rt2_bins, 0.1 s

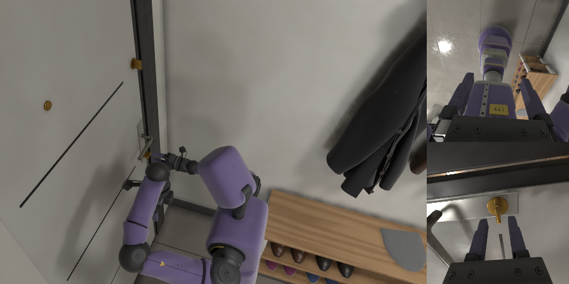R 471 -370 900, 100 -1 0, 0 0 -100, 29. L 286 1 1133, 0 0 -100, 0 -100 0, 68. Camera 34 522 2048, 14 -68 -72, -96 -28 8

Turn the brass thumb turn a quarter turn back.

0 136 127 128 129 128 128 147 128 128 128 128 128 128 0
